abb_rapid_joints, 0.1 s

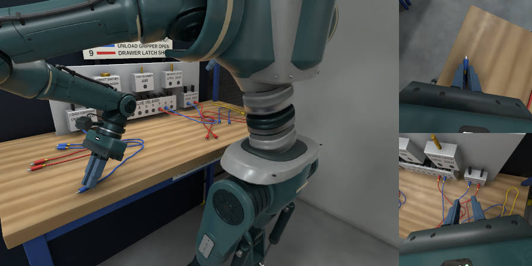R joints 71 73 -68 118 76 -64 20, 488 -276 236, 51 25 -82, 44 -90 0, 26. L joints 57 70 -104 129 47 -98 170, 234 378 18, -13 53 -84, 98 18 -3, 11. Torso joints 485. Base. Camera -289 499 345, 68 -63 -38, -67 -74 3
T_ROB_R: MoveAbsJ [71.5,73.3,-67.5,118.4,76.4,-63.8,19.8], vmax, fine, tool0;
T_ROB_R: g_MoveTo 26.1;
T_ROB_L: MoveAbsJ [57.4,69.6,-103.6,129.0,46.6,-98.4,170.5], vmax, fine, tool0;
T_ROB_L: g_MoveTo 10.7;
Set_torso [485.5];
Set_base [0.0,0.0,0.0];

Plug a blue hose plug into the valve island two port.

T_ROB_L: MoveAbsJ [57.6,69.8,-103.5,129.5,46.7,-98.8,170.3], vmax, fine, tool0;
T_ROB_L: g_MoveTo 0.1;
